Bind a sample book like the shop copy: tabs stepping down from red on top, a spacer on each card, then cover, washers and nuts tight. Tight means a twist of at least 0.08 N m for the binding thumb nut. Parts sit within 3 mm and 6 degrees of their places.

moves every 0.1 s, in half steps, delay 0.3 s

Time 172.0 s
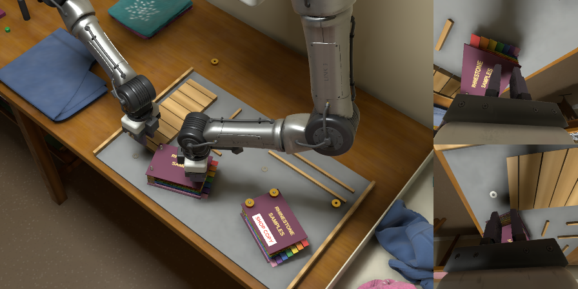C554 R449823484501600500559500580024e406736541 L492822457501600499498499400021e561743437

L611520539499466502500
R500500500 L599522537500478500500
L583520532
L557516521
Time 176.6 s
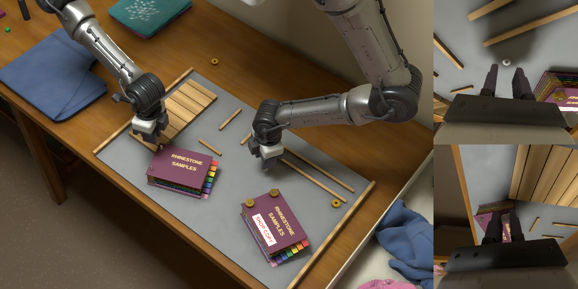C554 R459815481500600500533500595016e405736533 L534829473501600499534499406030e594733450

R500514500
hold
hold
R500502500
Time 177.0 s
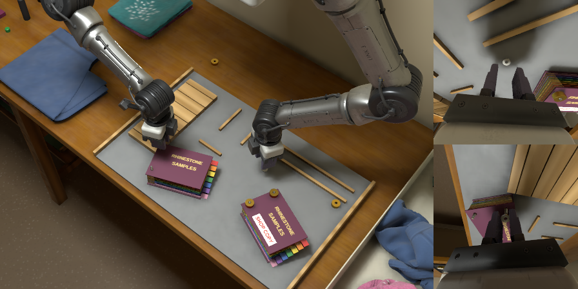C554 R463820479500600500530500595016e410738530 L534829473501600499534499406030e594733450

hold
hold
hold
R500502500
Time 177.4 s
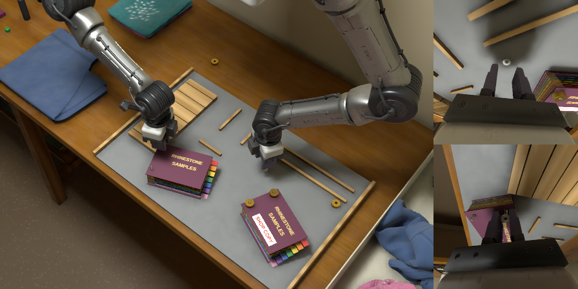C554 R463821479500600500530500595016e410738530 L534829473501600499534499406030e594733450

R500506500
R500510500
R500512500
R500512500
R500512500
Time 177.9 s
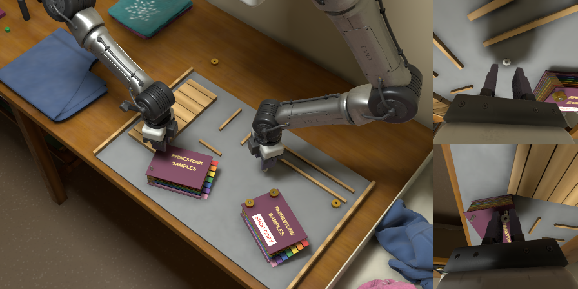C554 R463822479500600500530500595016e410738530 L534829473501600499534499406030e594733450

R500508500
hold
hold
R500504500
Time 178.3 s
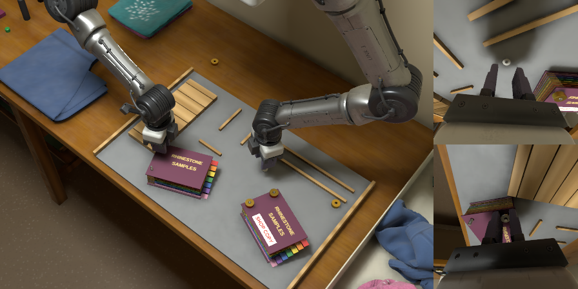C554 R463824479500600500530500595016e412739530 L534829473501600499534499406030e594733450

R500510500
R500512500
R500510500
R502506501
hold
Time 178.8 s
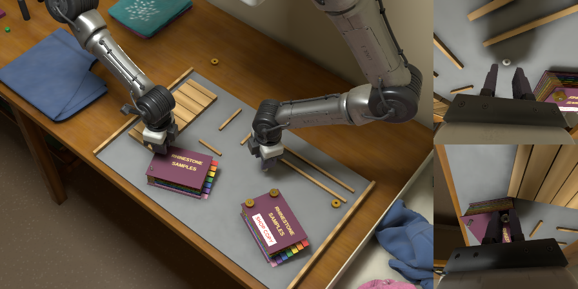C554 R463825480500600500530500595016e412739530 L534829473501600499534499406030e594733450

hold
R500502500500500500515
R500502500500500500510
hold
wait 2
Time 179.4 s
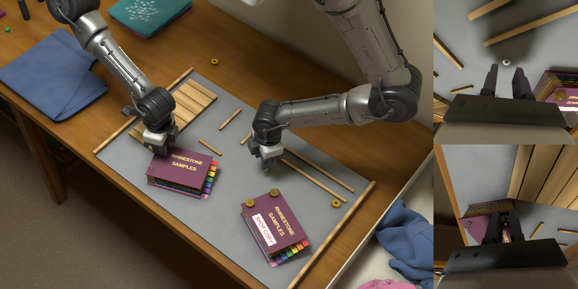C554 R463826480500600500530500595016e413739530 L534829473501600499534499406030e594733450

hold
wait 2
R501484503 L499498502
R500468504
R496454519
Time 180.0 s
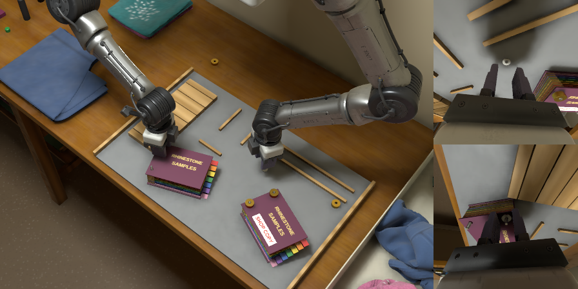C554 R463826479500600500530500595026e413739530 L534829473501600499534499406030e594733450

R490454541 L500500500
R487466578
R483484606
R482498607
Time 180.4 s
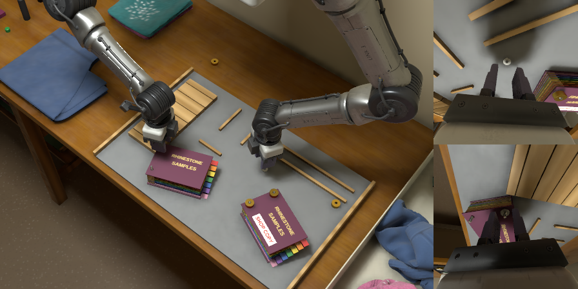C554 R463820481500600499530500595026e410738532 L533829473501600499534499406030e594733451

R481506588e477480560
R486510561e482484538
R490510538
R494506518
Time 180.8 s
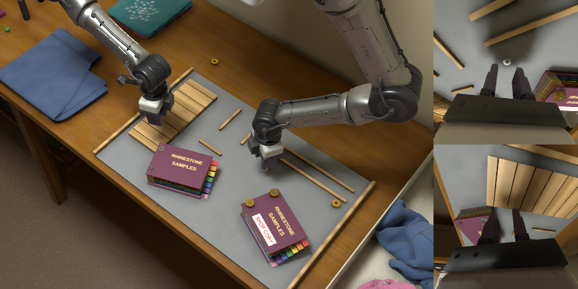C554 R460816500500600500530500595026e403734547 L534829473501600500534499406030e594733451

hold
L500500500
hold
hold
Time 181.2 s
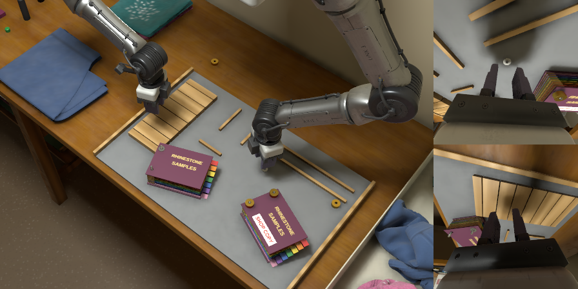C554 R457818509500600500530500595026e400732553 L534829473501600500534499406030e594733451

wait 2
L501504498
L501508498
L504514498501500503500
L504520498
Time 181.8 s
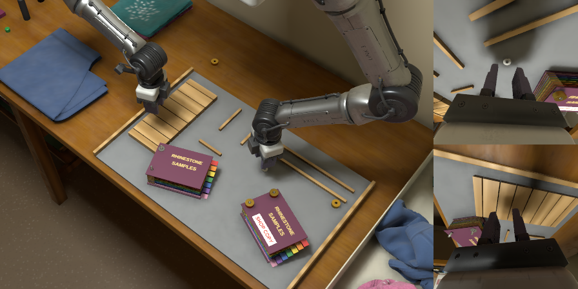C554 R457818509500600500530500595026e400732553 L534829473501600499534499406030e594733451

L504532498
L500540500
L497536501
L498524499
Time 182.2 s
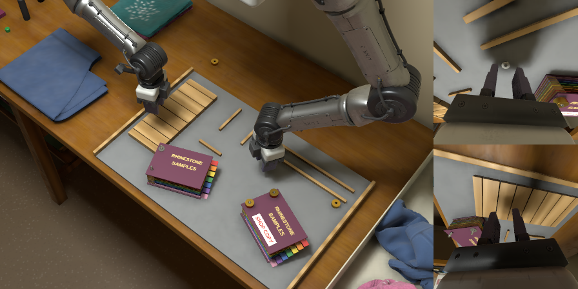C554 R457818509500600500530500595026e400732553 L534833472500600500534500406030e593733451

L498510499
hold
L500504500500500500470
hold
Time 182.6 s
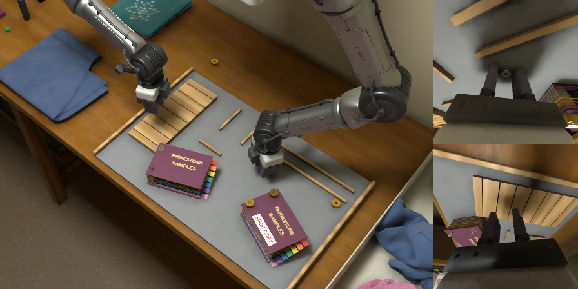C554 R457818509500600500530500595026e400732553 L534839472500600500535500406030e589736453

hold
hold
hold
hold
hold
